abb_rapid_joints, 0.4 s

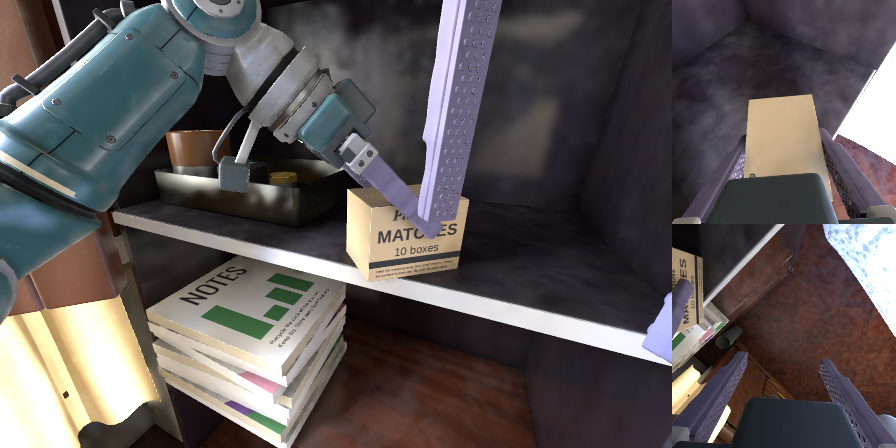R joints 92 5 -70 91 93 -108 133, 295 19 110, -1 4 -100, -72 -69 -2, 80. L joints 39 18 -13 99 51 -89 -21, 465 92 56, 47 -56 -68, -76 -65 0, 69. Torso joints 653. Camera 184 40 148, 84 40 -36, 43 -90 0
T_ROB_R: MoveAbsJ [92.1,5.0,-70.0,90.9,93.5,-107.8,133.1], vmax, fine, tool0;
T_ROB_R: g_MoveTo 80.0;
T_ROB_L: MoveAbsJ [39.2,18.0,-12.7,98.7,51.2,-89.2,-21.4], vmax, fine, tool0;
T_ROB_L: g_MoveTo 69.0;
Set_torso [652.8];

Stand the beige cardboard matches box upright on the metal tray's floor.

T_ROB_L: MoveAbsJ [45.5,18.4,-11.0,101.2,51.3,-93.8,-14.7], vmax, fine, tool0;
T_ROB_L: g_MoveTo 66.5;
